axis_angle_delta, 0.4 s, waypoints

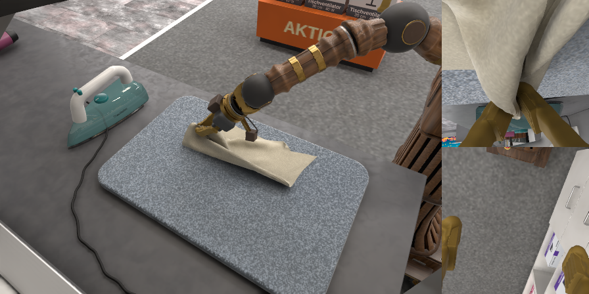R 364 24 1151, 0 -1 -100, 0 100 -1, 100. L 637 608 980, 65 16 -74, -31 95 -7, 1. Camera 281 1039 1532, 38 -55 -75, -84 -54 -3

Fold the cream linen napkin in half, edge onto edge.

right position: 0.0 -0.1 0.1; rotation: 0.74 -0.67 0.00 0.1
left position: 0.4 -5.4 2.8; rotation: -0.96 -0.29 0.00 10.8; gripper: 0.0
